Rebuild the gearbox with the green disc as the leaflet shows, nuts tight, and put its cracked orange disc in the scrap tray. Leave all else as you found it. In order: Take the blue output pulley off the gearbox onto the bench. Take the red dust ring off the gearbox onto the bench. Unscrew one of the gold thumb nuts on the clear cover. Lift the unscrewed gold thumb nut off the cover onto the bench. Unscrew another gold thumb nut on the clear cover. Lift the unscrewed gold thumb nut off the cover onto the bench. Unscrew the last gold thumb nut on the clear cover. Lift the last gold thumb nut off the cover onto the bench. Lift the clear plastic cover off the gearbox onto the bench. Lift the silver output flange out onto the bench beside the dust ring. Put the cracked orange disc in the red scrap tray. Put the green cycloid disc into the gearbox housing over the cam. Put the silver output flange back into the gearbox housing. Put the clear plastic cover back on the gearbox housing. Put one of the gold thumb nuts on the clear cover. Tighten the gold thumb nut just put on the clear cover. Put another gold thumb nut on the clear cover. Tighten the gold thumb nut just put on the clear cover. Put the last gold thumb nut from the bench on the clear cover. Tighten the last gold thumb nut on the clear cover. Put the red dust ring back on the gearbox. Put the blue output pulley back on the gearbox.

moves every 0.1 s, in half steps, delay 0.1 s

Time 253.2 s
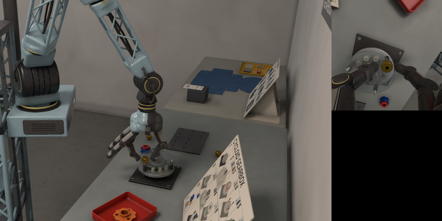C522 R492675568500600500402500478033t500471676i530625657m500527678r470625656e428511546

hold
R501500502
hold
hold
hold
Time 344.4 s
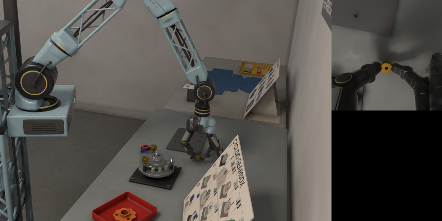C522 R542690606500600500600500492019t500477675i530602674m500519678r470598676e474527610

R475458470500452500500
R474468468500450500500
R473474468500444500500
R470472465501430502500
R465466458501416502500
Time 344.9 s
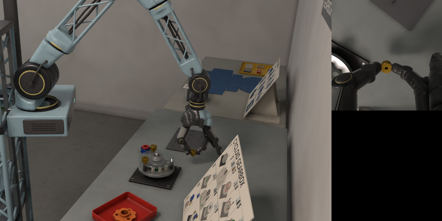C522 R534680597500600500589500546019t500477675i530601674m500519678r470597676e466519599

R466466458501408502500
R468470461500404500500
R471474464500402500500
R474476468501400502500
R476478471501400502500
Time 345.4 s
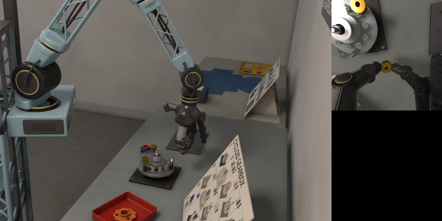C522 R528674588500600500531500595019t500477675i530601674m500519678r470597676e456513583

R479480475501402502500
R481480476500402500500
R483482478500402500500
R484484480500400500500
R483484482501400502500
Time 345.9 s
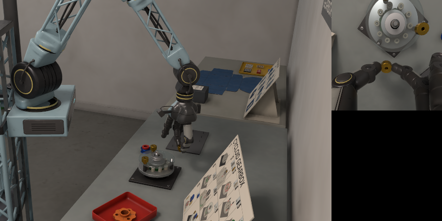C522 R523669582500600499447501585018t500477675i530601674m500519678r470597676e449511571

R482484480501402502500
R482484480502402499500
R484486480502402499500
R482486480500402500500
R485488481501404502500
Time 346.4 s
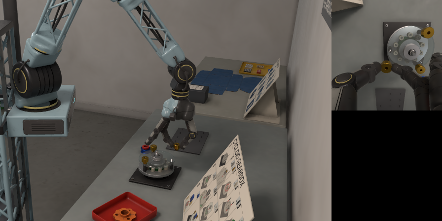C522 R518665577500600500401500514018t500477675i530601674m500519678r470597676e442511559

R485492483501416502500e476514442
R490504486500436500500e483532417
R491512490500454500500e487550394
R493518491500466500500e493564384
R496528495502480499500e503564406
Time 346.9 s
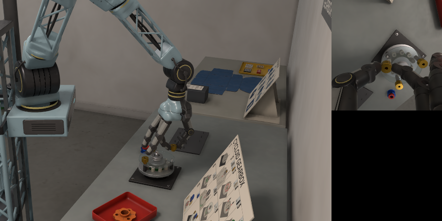C522 R516666574500600499408499461018t500477675i530601674m500519678r470597676e438520537

R500536500e514554436
R501526502500500500500e512530470
hold
hold
hold
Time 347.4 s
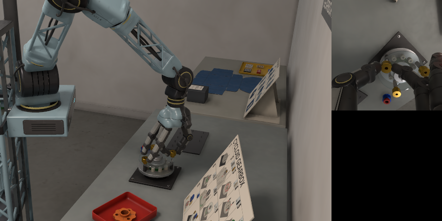C522 R516671574500600500409500458018t500477675i530601674m500519678r470597676e439528529

Ri500505497m500472488r500502498
Rr500510494
Rr500511494
Ri500505497r500511493
Rr500511493
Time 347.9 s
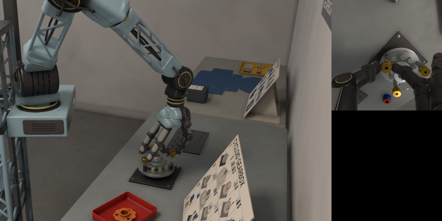C522 R516671574500600500409500458018t500477675i530604673m500519678r470608670e439528529

Ri500504497r500511492
Ri500504497r500511492
Ri500504497r500510492
Ri500505497r500509492
hold
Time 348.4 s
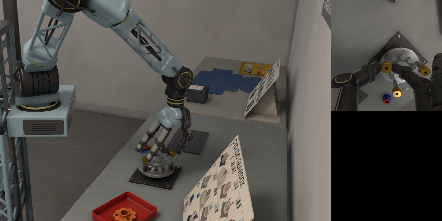C522 R516671574500600500409500458018t500477675i530606671m500519678r470623658e439528529

hold
R500502500e502508491
R500504500e502514485
R500510500e505514486
R498514501
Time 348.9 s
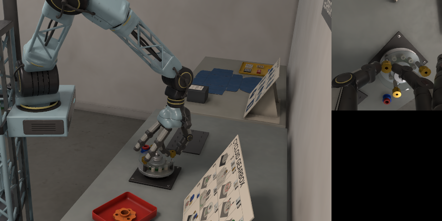C522 R516672574500600500409500458018t500477675i530610669m500519678r470626655e440529527

R498516501
R500514500500506500500
R500508500500540500500
R501502502500578500500
R500500500500600500500
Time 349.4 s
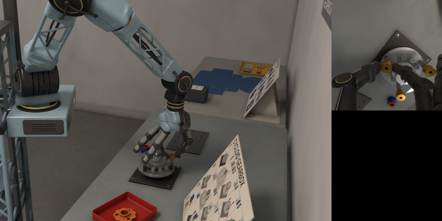C522 R515675574500600500402500482018t500477675i530610669m500519678r470626655e442528530

R500500500500604500500
R500500500500604500500
R502500499498604501500e509470554
R502500499498606501500
R500500500499606498500
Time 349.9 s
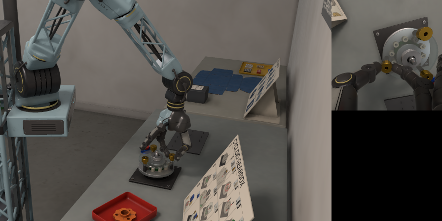C522 R516675574499600500433500574018t500478675i530611669m500519678r470626655e444520545

R500500500499608498500
R500500500500608500500
R500502500498606501500i500504497
R500500500498606501500
R500500500498606501500
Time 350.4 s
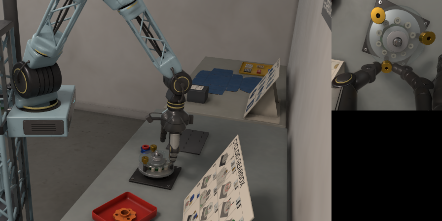C522 R516675574500600500521500598018t500477675i530614666m500519678r470626655e447514559

R500500500500606500500i500505496
R500500500500606500500i500505496e507490542
R500500500500606500500i500505495
R500500500498608501500
R500500500498608501500
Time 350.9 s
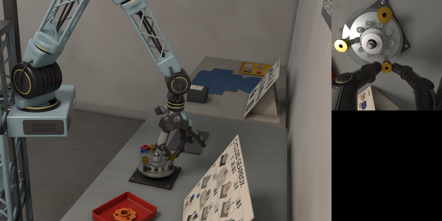C522 R516675574500600500592500540018t500477675i530619661m500519678r470626655e449511571

R500500500498606501500
R500500500500606500500
R498500501500606500500
R498500501498606501500
R500500500498606501500
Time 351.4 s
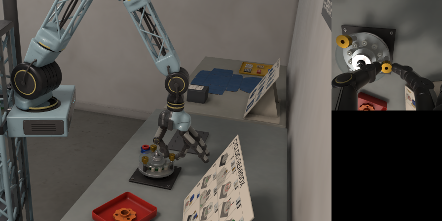C522 R516675574500600500586500450018t500477675i530620660m500519678r470626655e451510582

R501500502498606501500e508498537
R501500502500608500500
R500500500500608500500
R501500502500606500500
R501500502498606501500
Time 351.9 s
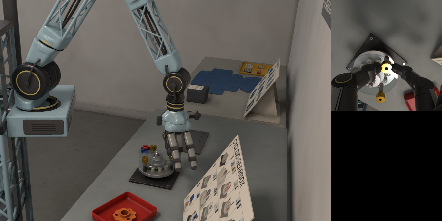C522 R516675574500600500519500402018t500478675i530620660m500519678r470626655e453510592

R501500502498606501500
R501500502500606500500
R501500502500606500500
R501500502500606500500
R501500502500606500500
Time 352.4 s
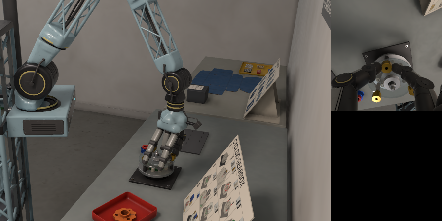C522 R516675574500600500425500434018t500478675i530620660m500519678r470626655e455511603

R501500502500608500500
R501502502500608500500
R501500502498606501500
R501500502498606501500e510514545
R501502502500604500500
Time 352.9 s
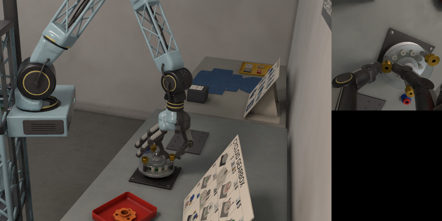C522 R516675574500600499401500513018t500478675i530620660m500519678r470626655e458514616

R500500500500586500500
R500500500500560500500
R500502500500542500500
R498502501500538500500e513520548
R498502501500538500500e523540585
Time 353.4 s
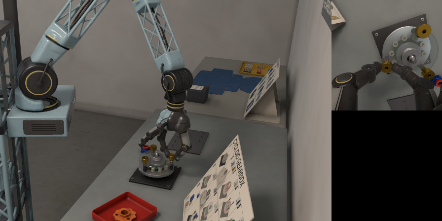C522 R516675574500600500423500563018t500478675i530620660m500519678r470626655e460517624

R501502502498532501500e524548595
R501500502500518500500
Re506514521
hold
hold
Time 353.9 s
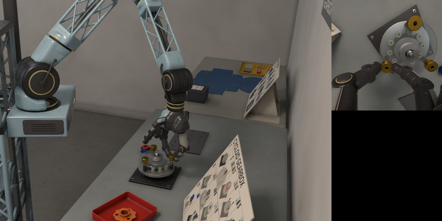C522 R516675574500600500433500574018t500478675i530620660m500519678r470626655e463524637

R500500500t500515494i500503498m500476490
R500500500500494500500t500506498i500501499m500490497e501504512
R500498500500460500500t500499500i500499501m500499500
R500498500500422500500i500498501m500501500
R499498498500400500500
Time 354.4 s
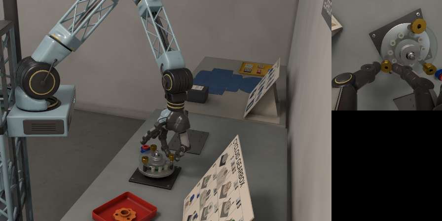C522 R516675574499600500416499555022t500476676i530620660m500521679r470626655e463522635

R499496498499394498500t500500499
R500496500499392498500t500498500m500501499
R500498500500392500500t500494500i500501499m500506499
R502500499500394500500t500494500i500503498m500507499r500499501
R502500499500394500500i500502499m500505500
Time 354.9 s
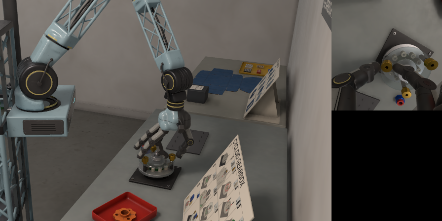C522 R516674574500600499410500456032t500471675i530622659m500527678r470626655e459516621

R500498500502394499500t500499500i500502499m500502500
R498498499502392499500i500502499r500499501
R500498500500392500500
R498500501500394500500m500499500
R501500502500394500500
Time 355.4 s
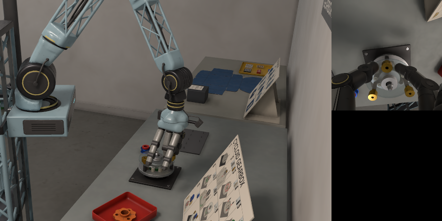C522 R516674574500600499475499403034t500471675i530625657m500528678r470625656e456512609

R500500500502394499500
R499498498502394499500
R498498499500394500500
R498498501500394500500
R500500500500394500500
